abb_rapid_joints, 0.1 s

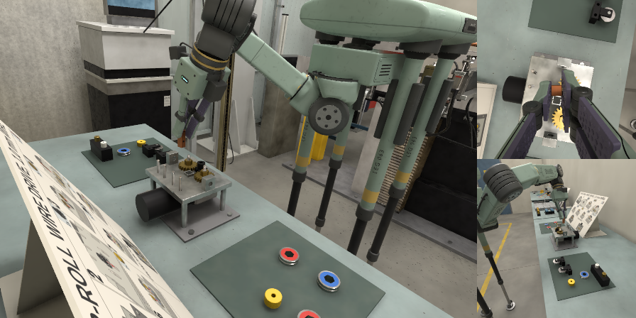R joints 54 120 -76 106 -75 110 129, 677 -38 183, 9 -39 -92, -97 -24 1, 11. Torso joints 618. Base. Camera 958 459 390, -60 -68 -43, -77 63 9
MoveAbsJ [53.6,120.3,-75.8,105.8,-75.0,110.0,129.4], vmax, fine, tool0;
g_MoveTo 11.2;
Set_torso [617.6];
Set_base [0.0,0.0,0.0];

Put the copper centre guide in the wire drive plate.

MoveAbsJ [50.0,121.3,-78.6,104.6,-72.8,111.0,138.6], vmax, fine, tool0;
g_MoveTo 0.0;
Set_base [-0.1,0.1,0.0];
